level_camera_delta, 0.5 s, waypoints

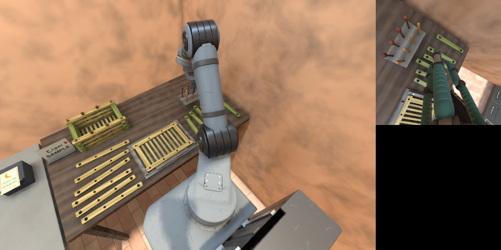R 102 661 749, 37 86 34, 84 -47 26, 46. Base. Camera 861, 0 80 59, 100 0 0

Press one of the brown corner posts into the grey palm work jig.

R352569532540523469500 B500500500
